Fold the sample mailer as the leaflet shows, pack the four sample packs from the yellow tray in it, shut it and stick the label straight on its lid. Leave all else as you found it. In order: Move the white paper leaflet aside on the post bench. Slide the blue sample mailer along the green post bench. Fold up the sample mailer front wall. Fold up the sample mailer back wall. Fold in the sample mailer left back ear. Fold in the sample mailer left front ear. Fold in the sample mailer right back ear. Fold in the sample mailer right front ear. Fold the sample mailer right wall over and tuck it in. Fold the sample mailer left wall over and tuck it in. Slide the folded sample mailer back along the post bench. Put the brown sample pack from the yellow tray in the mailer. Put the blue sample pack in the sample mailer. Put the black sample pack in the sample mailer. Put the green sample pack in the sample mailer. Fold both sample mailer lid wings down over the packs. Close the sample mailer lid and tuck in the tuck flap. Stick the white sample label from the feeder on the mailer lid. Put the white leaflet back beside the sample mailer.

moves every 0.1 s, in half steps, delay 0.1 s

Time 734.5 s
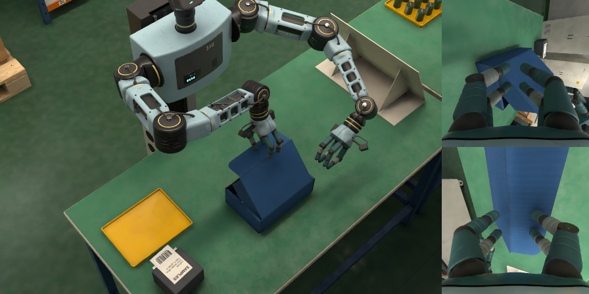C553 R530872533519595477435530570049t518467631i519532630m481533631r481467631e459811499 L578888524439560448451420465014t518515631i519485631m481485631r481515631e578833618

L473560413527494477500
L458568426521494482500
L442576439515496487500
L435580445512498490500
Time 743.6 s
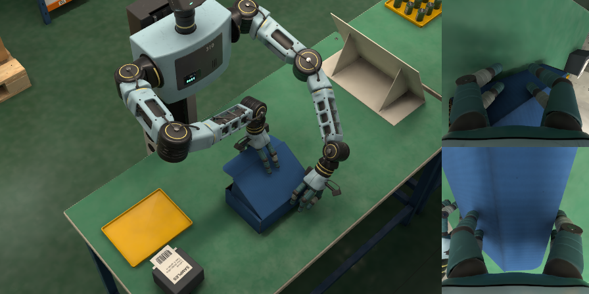C553 R525893538513598483434521572112t518434631i519567631m481570630r481433631e461821499 L561914504452579462441439447039t518528631i519472631m481472631r481528631e565839594

R492506506489500491500m500496501
R494506505489500491500
R495506504489500491500r500501500
R498508501489500491500
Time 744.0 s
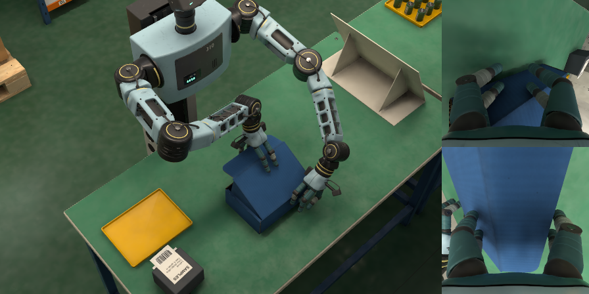C553 R524894539518596477435530570112t518433631i519566631m481566631r481433631e461821500 L561914504452579462441439447039t518528631i519472631m481472631r481528631e565839594

Rr500502501
R500504500496500495500
hold
Rt501501500
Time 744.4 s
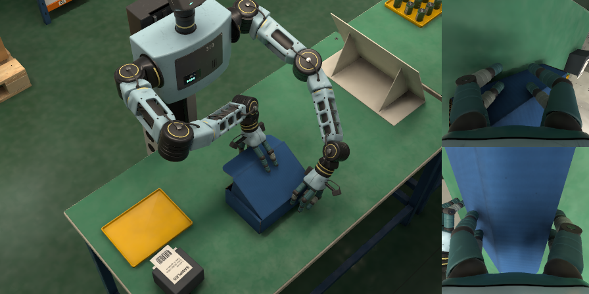C553 R524895539522594474437534569112t518433631i519566631m481566631r481433631e462821500 L560914504452579462441439447039t518528631i519472631m481472631r481528631e565839594

Rr500502500
hold
Rt500501500
hold
Rr500502501
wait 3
R498496501501500502500
R496492501505500506500r500502501
R497488503509500508500t499501500
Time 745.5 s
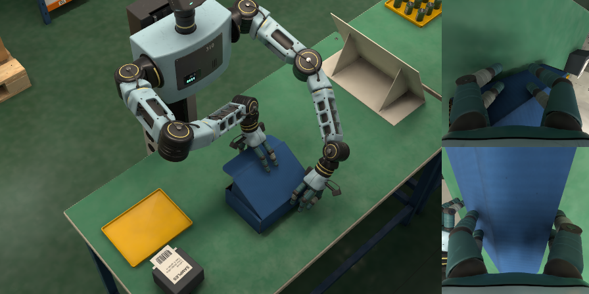C553 R524894539521594474436533570112t519434631i519566631m481566631r481434631e461821500 L561914504452579462441439447039t518528631i519472631m481472631r481528631e565839594

R497484503511500509500
R497484503511500509500t500499500e496490498
R498484501512500511500t500499500r500500501
R500484500512500511500r500499500
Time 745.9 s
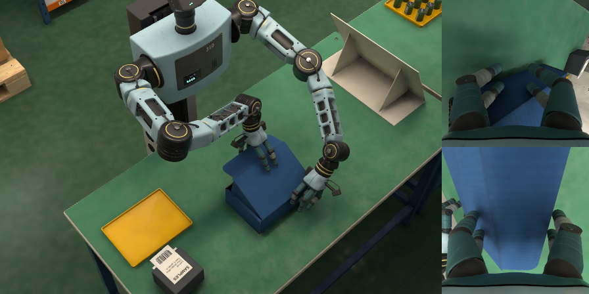C553 R524892539515597480434525571112t518434631i519566631m481566631r481435632e461820499 L560914504452579462441439447039t518528631i519472631m481472631r481528631e565840594

R502484499513500512500
R503486497512500511500
R503488495512500511500
R506490492509500508500
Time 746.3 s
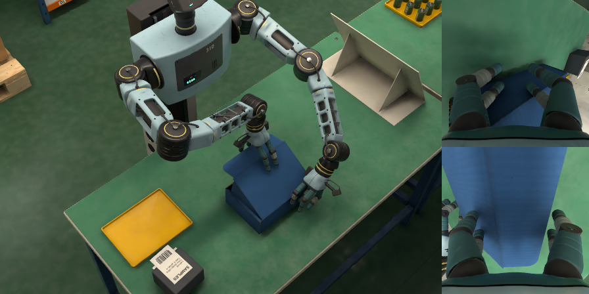C553 R525889539508599488433515573112t518434631i519566631m481566631r481434632e460820499 L560914504452579462441439447039t518528631i519472631m481472631r481528631e565840594

R508494491
R508498491
R508500491497500497500
R508502491496500495500
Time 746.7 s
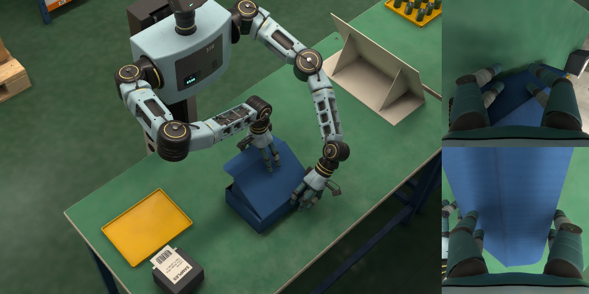C553 R526889537506599490433512573112t518434631i519567631m481566631r481434632e461820499 L560914504452579462441439447039t518528631i519472631m481472631r481528631e565840594

R507502489493500495500
R507504489493500495500
R508506491495500494500i500498501
R506508492495500494500i500497501m500498501 Lm500500499
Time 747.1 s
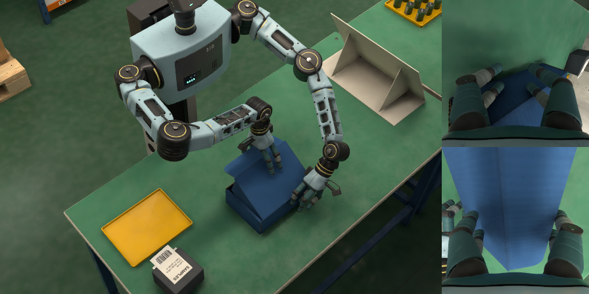C553 R528890535509599487433516573112t518434631i519568630m481568630r481434632e461820499 L561914504452579462441439447039t518528631i519472631m481472631r481528631e565840594

R506510492
R506510492496500495500i500496501
R508508494496500495500i500495501m500496501
R506506495i500495502m500495502
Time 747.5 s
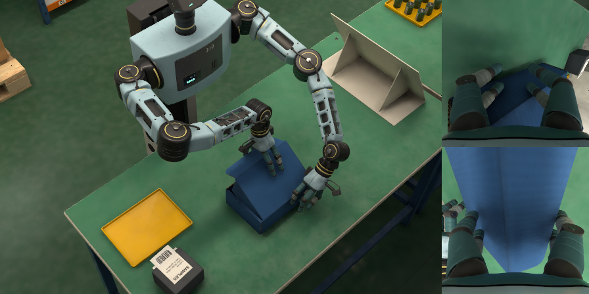C553 R529891534511598485433519572112t518434631i519568630m481568630r481434632e461821499 L560914504452579462441439447039t518528631i519472631m481472631r481528631e565840594

R503502497i500495502
Ri500495502
Rm500495502
Ri500495502
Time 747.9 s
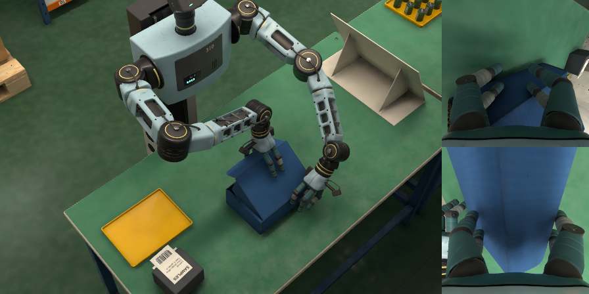C553 R529892533512598484433520572112t518434631i519567630m481567631r481434632e461821499 L560914504452579462441439447039t518528631i519472631m481472631r481528631e565840594

Ri500495502 Lm500500501
Ri500495502
Ri500495502m500496502
Rm500496502 Lm500501500
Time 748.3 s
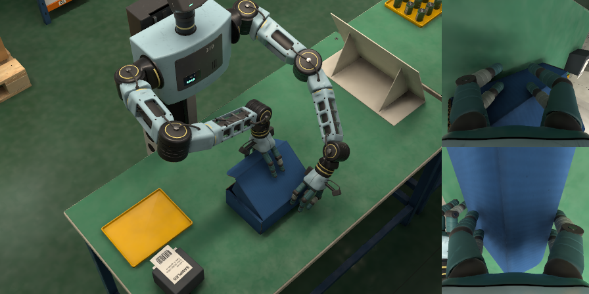C553 R529892534512598484433520572112t518434631i519566631m481566631r481434632e461821499 L561914504452579462441439447039t518528631i519472631m481471631r481528631e565840594

hold
Ri500496502
hold
R502500499
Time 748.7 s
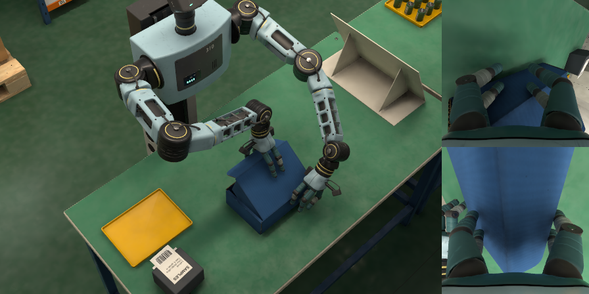C553 R529892533512598484433520572112t518434631i519565631m481565632r481434632e461821499 L561914504452579462441439447039t518528631i519472631m481472631r481528631e565840594

R505502496497502500500m500497501
R508504494i500497501
R511506491
R511506491
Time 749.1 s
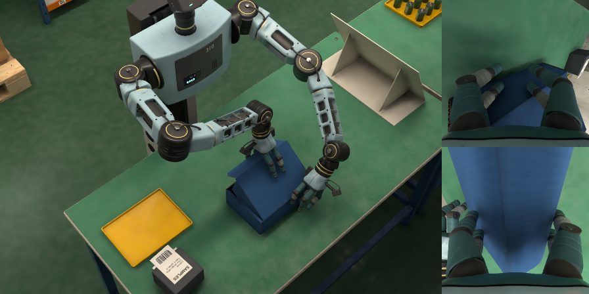C553 R530892532512598483434520572112t518434631i519565632m481565632r481434632e461821500 L561914504452579462441439447039t518528631i519472631m481472631r481528631e565840594

R511506491
R508506491i500497501m500498500
R508508491502502499500
R508508491503502500500
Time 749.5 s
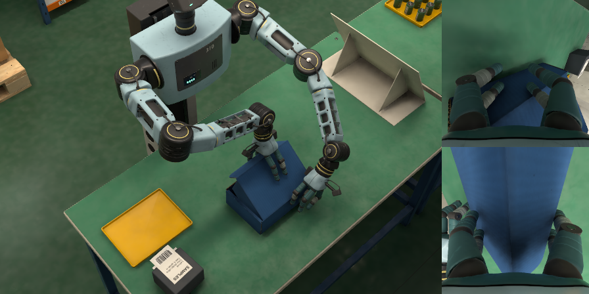C553 R532893531512598484434520572112t518434631i519566631m481566631r481434632e462822500 L561914504452579462441439447039t518528631i519472631m481472631r481528631e565840594

R508508491i500497501
R508506491503500503500
R509506492503500503500
R508506494504500502500
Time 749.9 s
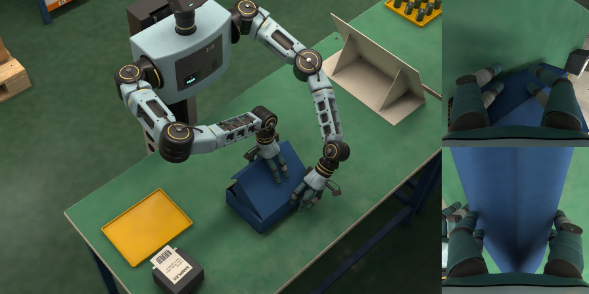C553 R533895529510598485434518573112t518434631i519566631m481566631r481434632e462823500 L561914504452579462441439447039t518528631i519472631m481472631r481528631e565840594

R505504496
hold
R500498500500500500500m500498501
Rm500498502
Lm500501499
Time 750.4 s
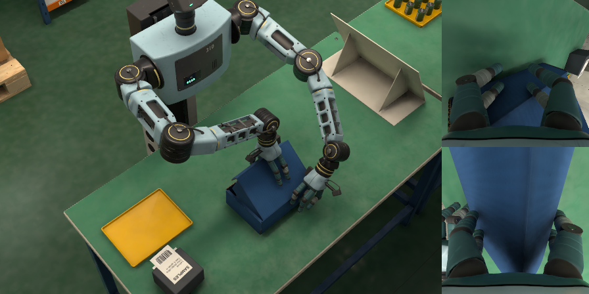C553 R534895529509599487434516573112t518434631i519566631m481566631r481434631e463824500 L561914504452579462441439447039t518528631i519472631m481472631r481528631e565840594

hold
hold
R500498500501500502500m500497501
R499498498503502503500
R499498498507502505500m500496501 Lm500501500
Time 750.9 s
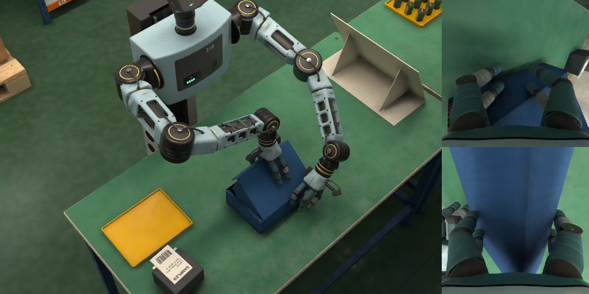C553 R534895529509599487433515573112t518434631i519566631m481567631r481434631e463824501 L561914504452579462441439447039t518528631i519472631m481472630r481528631e565840594

R499498498507500505500
R500498497508500506500 Lm500500501
R500498497508500506500r500501500
R502498496509500508500i500498501
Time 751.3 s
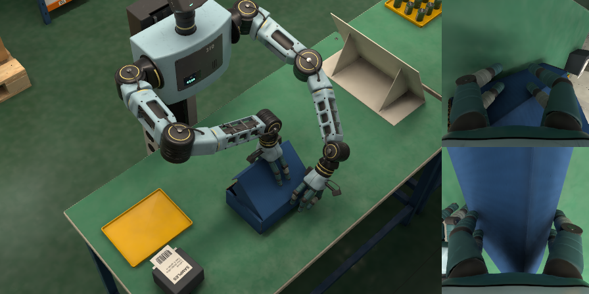C553 R534895528506599491433511574112t518433631i519566631m481566631r481433631e463824501 L561914504452579462441439447039t518528631i519472631m481472631r481528631e565840594

R500500494509500508500
R500502494506500508500m500497501e508500506
R500502497505500506500t501502501r500503501
R499502498
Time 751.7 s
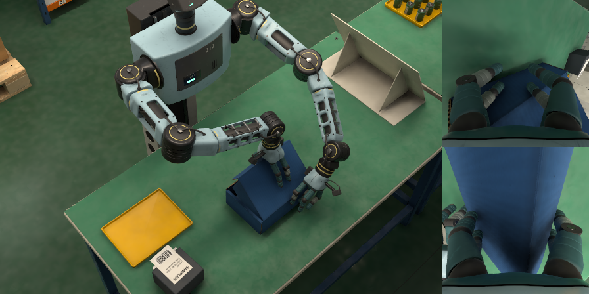C553 R535894527502600495433505574112t518432630i519566631m481566631r481432630e464824501 L561914504452579462441439447039t518528631i519472631m481472631r481528631e564839593

Rt501503502r500504501
hold
Rt500504502
Rt500507502i500493502m500492502r500510503
R496498501t500509502i500489503m500489503r500513504
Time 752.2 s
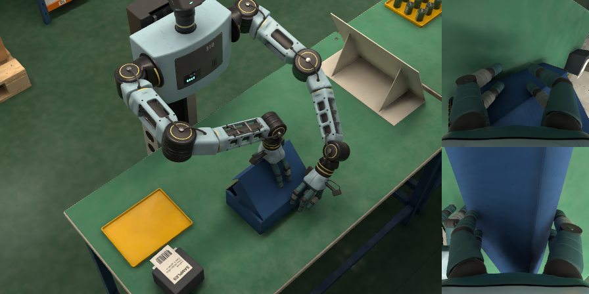C553 R535894527502600495433505574112t519432631i519566631m481566631r481433630e464824501 L561914504452579462441439447039t518528631i519472631m481472631r481528631e564839593

R494494505t500508502i500490503m500490503r500512504
R492492506i500493502m500493502 Lm500500499
hold
hold
